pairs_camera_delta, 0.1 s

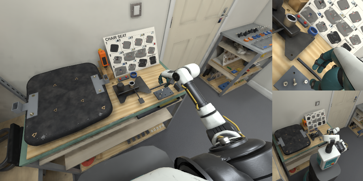R 183 -43 774, -5 58 81, -60 -66 44, 21, tips 15 29 124, 24 65 125, 7 65 125, -10 40 66, -22 39 60. Base. Head -20 50. Camera 677, 0 -63 -78

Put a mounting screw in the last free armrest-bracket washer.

position x=+2 y=+18 z=+25 rotation rx=-0.1 ry=+0.6 rz=+0.8 grip=-1 thumb thumb_x=+0 thumb_y=+0 thumb_z=+0 middle middle_x=+0 middle_y=+0 middle_z=+0 ring ring_x=+0 ring_y=+1 ring_z=+0 little little_x=+0 little_y=+0 little_z=+0 | base forward=+0 left=+0 turn_left=+0.0
